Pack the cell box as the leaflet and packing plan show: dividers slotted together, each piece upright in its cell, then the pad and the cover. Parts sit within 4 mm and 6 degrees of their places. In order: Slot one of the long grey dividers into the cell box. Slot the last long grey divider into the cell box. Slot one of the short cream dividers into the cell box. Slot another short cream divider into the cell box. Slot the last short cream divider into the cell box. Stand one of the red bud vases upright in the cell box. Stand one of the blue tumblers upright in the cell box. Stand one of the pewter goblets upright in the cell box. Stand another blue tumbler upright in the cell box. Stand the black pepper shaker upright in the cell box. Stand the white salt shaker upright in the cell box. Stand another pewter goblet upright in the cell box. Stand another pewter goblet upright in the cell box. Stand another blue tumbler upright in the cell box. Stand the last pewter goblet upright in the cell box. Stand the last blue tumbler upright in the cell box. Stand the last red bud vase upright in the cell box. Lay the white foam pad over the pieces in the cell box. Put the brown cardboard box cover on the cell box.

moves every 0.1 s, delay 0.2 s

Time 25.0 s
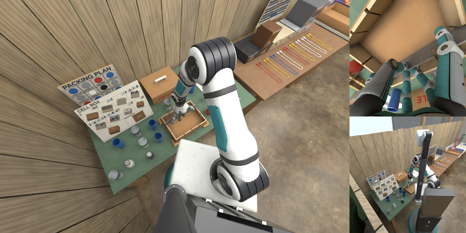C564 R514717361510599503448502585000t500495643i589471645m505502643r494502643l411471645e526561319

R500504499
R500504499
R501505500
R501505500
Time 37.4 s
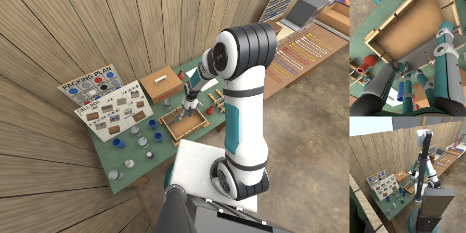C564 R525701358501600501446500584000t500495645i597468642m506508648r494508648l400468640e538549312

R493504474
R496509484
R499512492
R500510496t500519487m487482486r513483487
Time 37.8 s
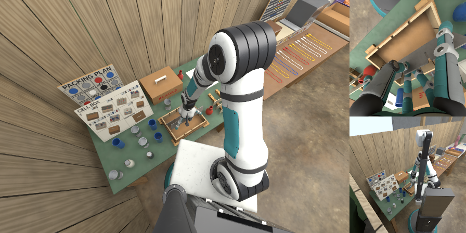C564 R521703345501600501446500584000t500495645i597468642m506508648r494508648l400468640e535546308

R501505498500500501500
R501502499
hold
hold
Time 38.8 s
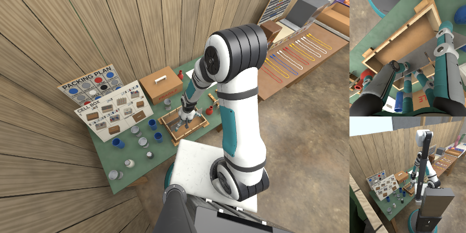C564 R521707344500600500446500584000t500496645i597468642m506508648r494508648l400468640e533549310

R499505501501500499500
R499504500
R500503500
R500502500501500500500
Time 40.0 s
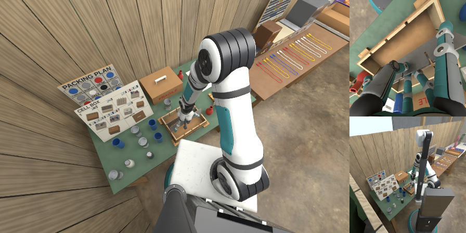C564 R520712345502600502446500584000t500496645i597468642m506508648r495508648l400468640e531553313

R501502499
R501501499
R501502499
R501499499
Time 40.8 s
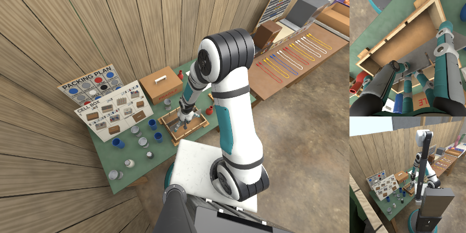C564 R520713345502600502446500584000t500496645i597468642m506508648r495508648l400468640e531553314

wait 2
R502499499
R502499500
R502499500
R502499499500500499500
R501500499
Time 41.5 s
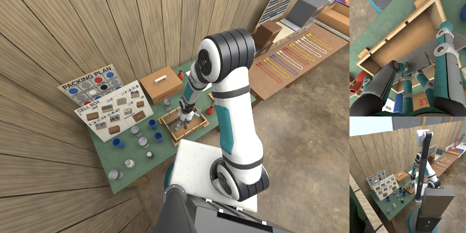C564 R520713345502600502446500584000t500496645i597468642m506508648r495508648l400468640e531553314

R500500499501500499500
hold
R501500499501500499500
R501501498501500499500
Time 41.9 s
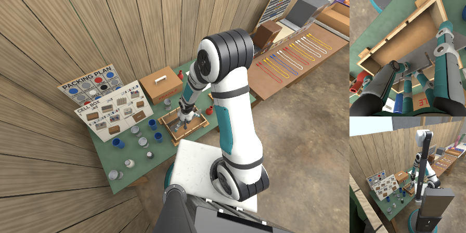C564 R520713345503600502446500584000t500496645i597468642m506508648r495508648l400468640e530554314

R500501498
R501500497
R501500496
R502500495
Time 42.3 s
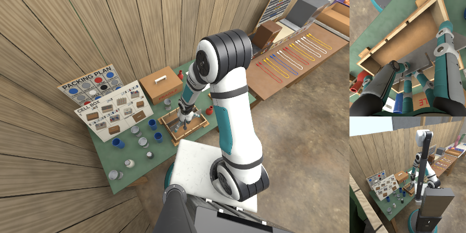C564 R520714345504600503446500584000t500496645i597468642m506508648r495508649l400468640e530554314

R503501495500500499500
R503500496
R502500496
R502501496t501519486m485483485r514483485
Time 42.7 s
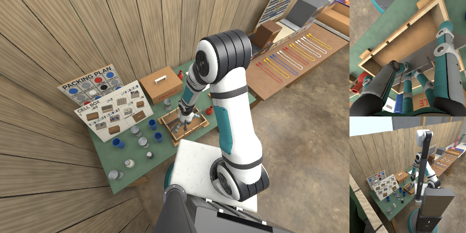C564 R521714344505600503446500584000t500496645i597468642m506508648r495508648l400468640e529554314

R502502496
R502502497
R502502497
R502503498
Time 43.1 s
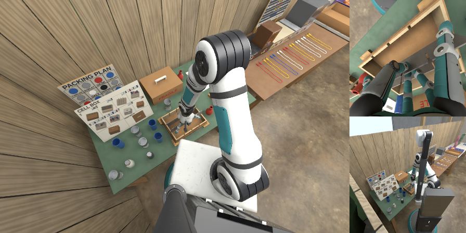C564 R521715343505600503446500584000t500496645i597468642m506509648r495508648l400468640e529554314

R501504498
R501505498
R501505498
R502505498
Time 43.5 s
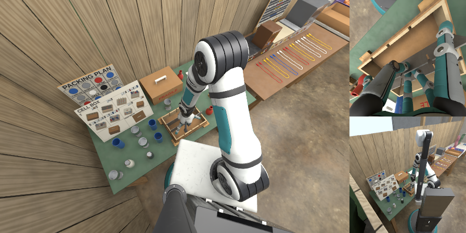C564 R521717343505600503446500584001t500496645i597468642m505509648r494509648l400468640e529555315

R502505498
R501505498
R501505498t501519486m486482486
R501505498
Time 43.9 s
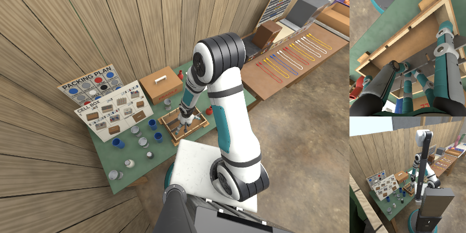C564 R521719343505600503446500584001t500496645i597468642m505509648r494509648l400468640e528557317

R502505498
R502505497
R501505497
R501505497
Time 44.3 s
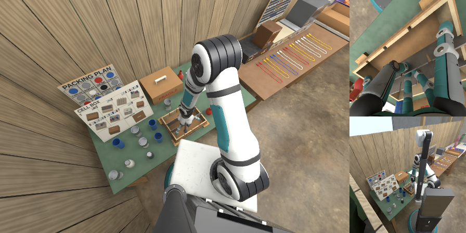C564 R521721343505600503446500584001t500496645i597468642m506509648r495509648l400468640e528560318

R502505497
R502504497
R502504498
hold
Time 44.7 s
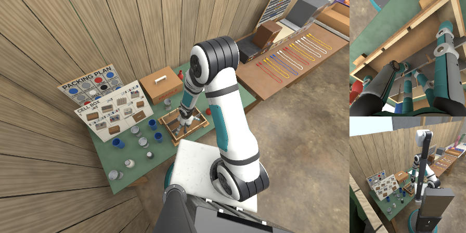C564 R521723343505600503446500584001t500496645i597468642m506509648r495509648l400468640e527561319

R502503497
R501502497
R501502498
R502502498
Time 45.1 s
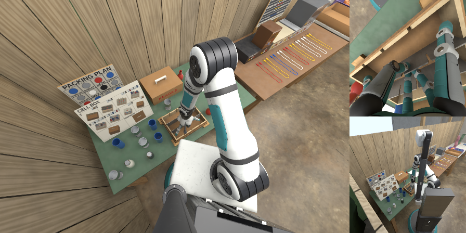C564 R521725343505600503446500584001t500496645i597468642m506509648r495509648l400468640e527562320

R502502498t501519485r514483486
R501502497t501519485
Rt501519485
Rt501519486m487482486r514483487
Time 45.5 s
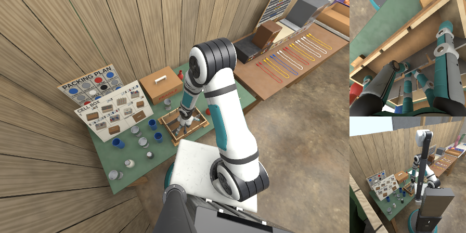C564 R521725343505600503446500584001t500496645i597468642m506509648r495509648l400468640e527563321

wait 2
R501501499
R501501500t501514490m490486490r511486490
Rt500505497i501500500m496495497r504495497
Rt500500499m500501500r500501500
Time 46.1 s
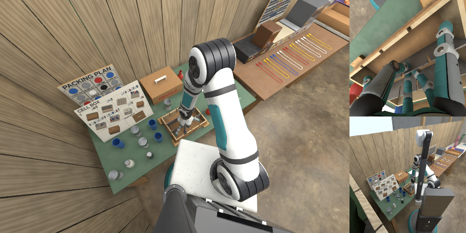C564 R521726343505600503446500584001t500496645i597468642m506509648r495509648l400468640e526563321

Rt500500499r499501500
Rt500500499m500501500
R500500500t500499500i499500501m500500499r500500499
Rt500497500i500500501m501502499r499502499l499500499
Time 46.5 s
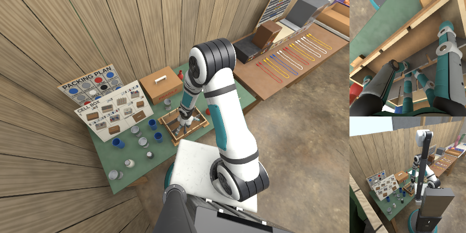C564 R521726343505600503446500584005t500494645i598469642m507511649r493511649l400468640e527564321

Rt500492501i505498496m503504499r497504499l495498496
R501499499t500486501i508497494m504505498r496505498l493497494
Rt500489502i512496490m504505499r496505499l491497493
Rm503503499r497503499l492497493
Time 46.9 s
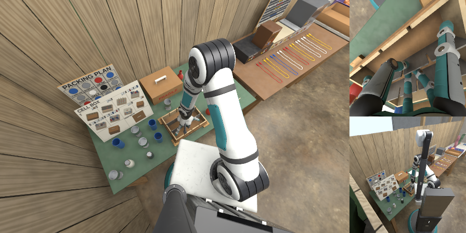C564 R521726343505600503446500584009t500491645i598468641m508512648r492512648l399468639e526564321

Ri507498494l494498494
Rl497499497
Ri504499497l496499496
Rl498499498
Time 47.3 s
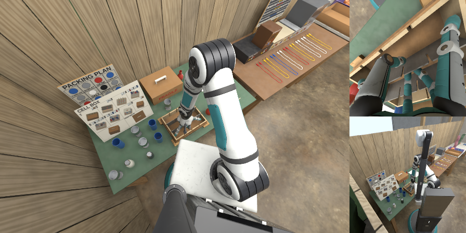C564 R521726343505600503446500584024t500480647i605466636m512516647r489516646l391464632e526564321

Ri505498496l497499498
hold
Ri505498496l496499496
Ri505498495
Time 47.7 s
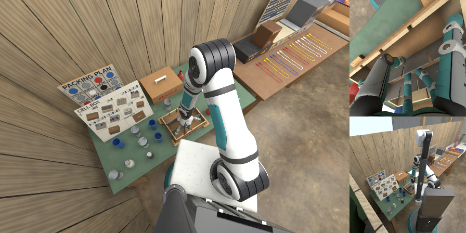C564 R521726343505600503446500584025t500480647i607465635m512517646r488516646l391464633e526564321

Ri505499495
R501498499i506498494
R501492499500500501500i508498492
R502484501i509498491
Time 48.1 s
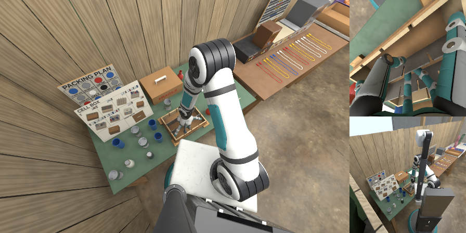C564 R521726343505600503446500584025t500480647i608465633m512517646r488516646l387463629e526564321

R504474502i509498491
R509467504499500501500i501500500
R521466510i499500501
R534471515499500501500t500502500m499499500r501499500
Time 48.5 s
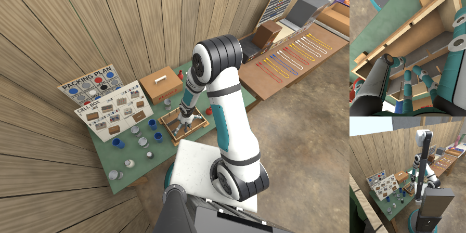C564 R522718345504600503446500584025t500480647i614463627m512517646r488516646l387463629e531555316

R543483519t500503499i497501503l500500501
R546494520500500501500t500509496i497501503m496494497r504494497l503501503
R547498520t500502500i500500501m499498500r501498500l501500501
R548498519t500504498i499500501m498496498r502496498
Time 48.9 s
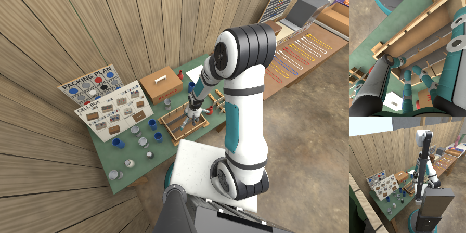C564 R535708351502600502446500584023t500481647i613463629m511516647r489516646l387463628e541550314

R549499518t500509495i495502505m495493496r505493496l501501501
R549501518500500500500t500499500i500500499m500501500r500501500l498499498
R549502520t500495503m501502502r498503502l497499497
R549502521r497504503
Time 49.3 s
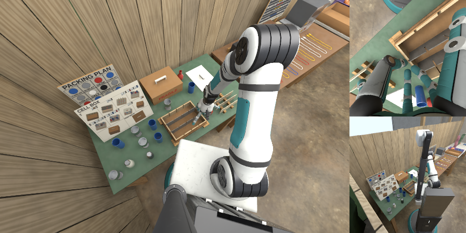C564 R555708359501600502446499584011t500488644i611464630m509511644r492511644l390464631e554552317

R549501522i504499496
R548501521500500500500i504499496m501501501
R548501519
R549501518
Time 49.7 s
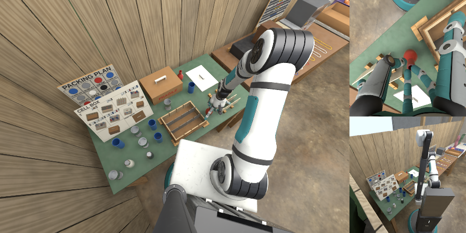C564 R576709368501600501446499584017t500483646i609465633m510513646r490514646l389464631e567556320

R549500517500501500500
R548499517
R543503516500500500500
R536508514
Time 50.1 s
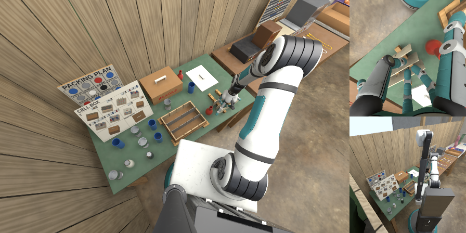C564 R596710377500600501446499584018t500483647i609465633m510514647r490514646l389464631e578563322

R523516509
R511520504
R503516501
R501508500
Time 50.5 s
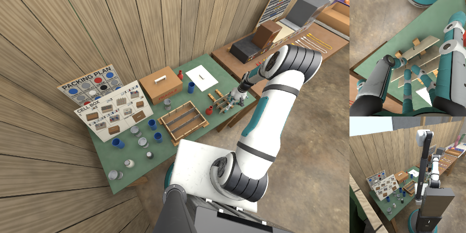C564 R611714383499600500446499584018t500483647i609465633m510514647r490514646l389464631e586571324

R500503499
hold
hold
hold
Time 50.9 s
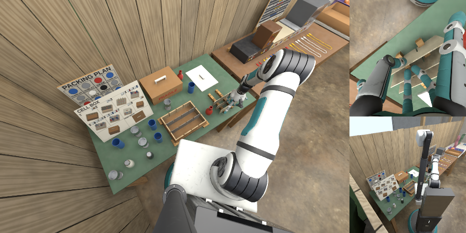C564 R613719383500600501446499584018t500483647i609465633m510514647r490514646l389464631e587575326

hold
R499502500
R498505500499500500500
R498507501
R499507501t500501500m499499500r501499500
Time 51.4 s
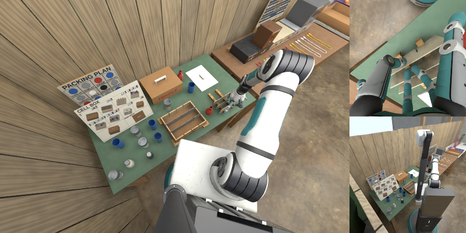C564 R612720384500600500446499584018t500483647i609465633m510514647r490514646l389464631e587575326

R499505500
R499504499
hold
hold
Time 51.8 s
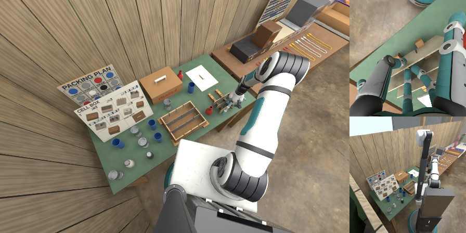C564 R612722384500600500446500584016t500484647i609465633m509513647r490513646l389464631e587578327

Rt500501500
Rm500499500
Rt500502500m499498500r501499500
Rt500505500m497496500r503497500
Rt500505500m497496500
Rt500505500m497496500r503496500
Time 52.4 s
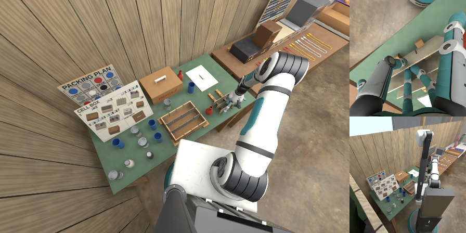C564 R612723384500600500446500584014t500486647i609465633m509512647r491512646l389464631e587579328

Rt500505500m496495500r503496500
Rt500505500m495494501r503496500
Rt500500499m495495502r504495501
R500500499t500500499m499499498r505494501
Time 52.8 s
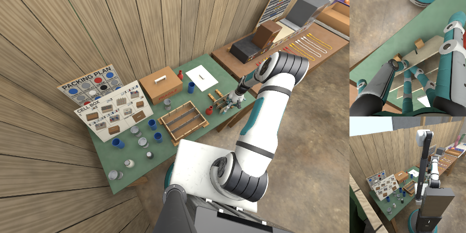C564 R612723384500600500446500584004t500491647i609465633m507508648r493509647l389464631e587579328

Rt500506497i503499497m495494495r504496496l499500499
Rt500511494i500499500m492491492r506494492l502501502
Rt500514493i497501503m490489492r508492490l505502505
Ri495501504l507502506
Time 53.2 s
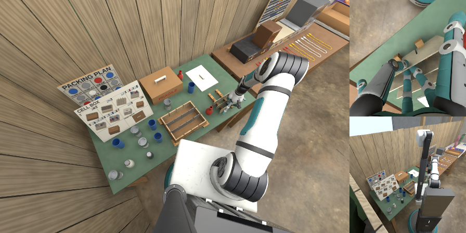C564 R612723384500600500446500584002t500492647i609465633m506507649r493507649l389464631e587579328

Ri494502505m491488492l507502506
Ri494502504l506502505
Ri496501503m492488492r508491493
R500498499i497501502l503501502
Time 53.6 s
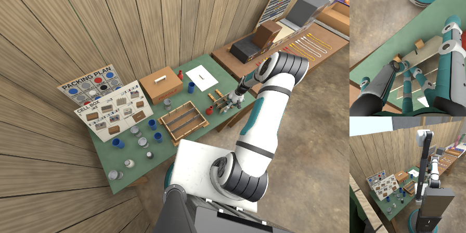C564 R612723384500600500446500584001t500493647i604466637m505507649r493507647l396466637e587579328

R500494499t500511493i496501503
R500489499i497501502
R500483499
R499478499i501500500l498499499
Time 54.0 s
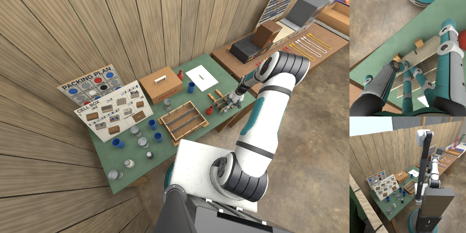C564 R612722384500600500446500584001t500493647i599468640m506507649r493507647l402468641e587578327

R498472499500499500500
R496467497500497500500
R490462494500493500500t500510494i500500499
R485459493500490500500i498501501m492488491
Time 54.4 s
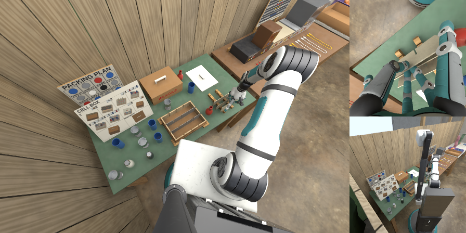C564 R611712384500600500445500584001t500493647i598468641m506507649r494507647l401468641e585572324

R479467492500488500500i496501502
R474478490500487500500i494502503
R467490487499485500500
R461497485499483500500i495501502
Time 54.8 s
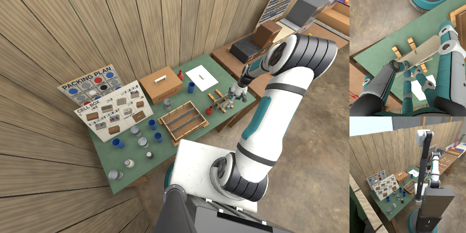C564 R603697381500600500433500574001t500493647i596469642m506507649r494507647l401467640e580559318

R457500484500482500500i496501502r508492493
R456499484500482500500
R455498483500482501500
R454499482500482501500
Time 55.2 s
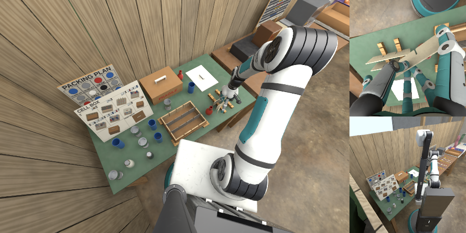C564 R586696375501600500416501555001t500493647i590470644m506507649r494507647l401467640e571552315

R453499482500482501500
R454499482500482500500
R454499481500482500500
R455498481500482501500
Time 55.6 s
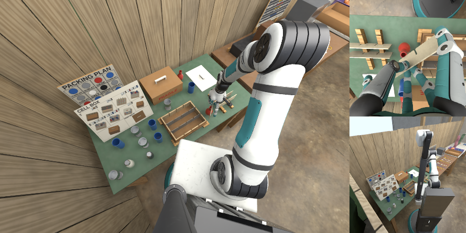C564 R566695369501600500405500530001t500493647i589471645m506507649r494507647l401467640e561548312

R455497481500482501500
R455496482500482501500
R454498482499482501500
R453500482499482501500
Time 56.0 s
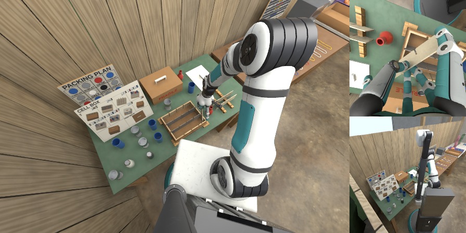C564 R546695361501600501400501504001t500493647i589471645m506507649r494507647l401467640e551545309

R453502483500482501500
R455502484500482501500
R461502484500483500500
R467501484500484500500
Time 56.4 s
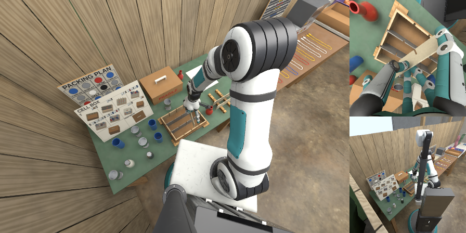C564 R525695354500600500403500476001t500493647i589471645m506507649r494507647l401467640e541543306

R470503484500486501500
R472505485500488501500
R478508489500489501500
R485509493500491501500
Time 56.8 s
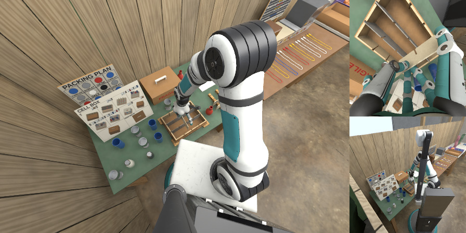C564 R510697348501600500411501455001t500493647i589471645m506507649r494507647l401467640e532544304

R493511496
R497512497
R500510498m492487491
R501505499
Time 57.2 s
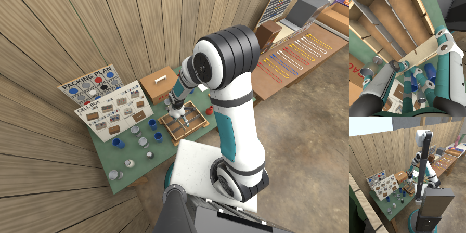C564 R505701345500600500416500446001t500493647i589471645m506507649r494507647l401467640e527547305

R502502499
hold
hold
hold
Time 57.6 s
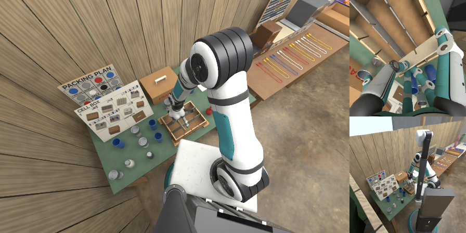C564 R505704345500600500416500446001t500493647i589471645m506506649r494507647l401467640e526549307

hold
R501499498499500500500
R501500498498500501500
R501501498497501501500
R502501498496501502500
R502501497496501502500
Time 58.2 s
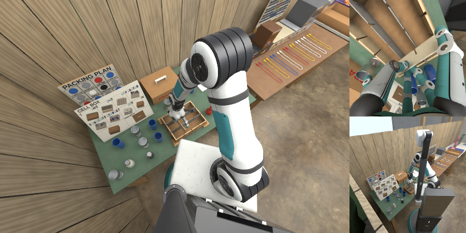C564 R505704345499600498415498447001t500493647i589471645m506506649r494507647l401467640e526549307

R502502497497501502500
R502501498498501501500
R502500498498501501500
Rt501509495r509492493
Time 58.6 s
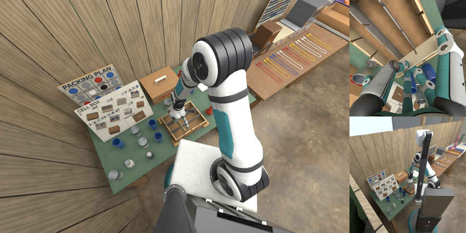C564 R505705344497600493415493448001t500493647i589471645m506506649r494507647l401467640e527550309

hold
hold
hold
hold
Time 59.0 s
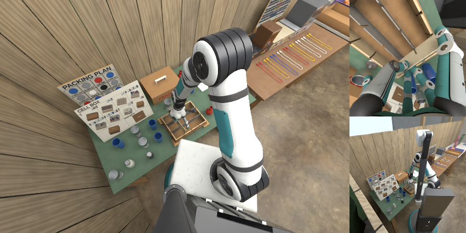C564 R505706344496600491414492449001t500493647i589471645m506506648r494507647l401467640e527551310

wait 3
R500499499500501500500
R500499499501503499500
R500499500501503499500
R500500499
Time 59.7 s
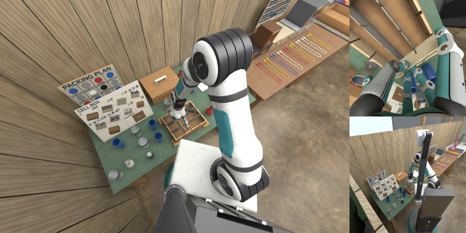C564 R505706344496600491414492450001t500493647i589471645m506506648r494507647l401467640e527551310

R500501499
hold
R501500499t501509495m491487491r507492494
R501501499
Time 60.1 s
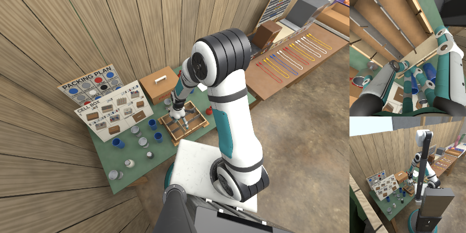C564 R505706344497600492413493452001t500493647i589471645m506506648r494507647l401467640e526551310

R501502499
R501502499
R501501499
R501501499
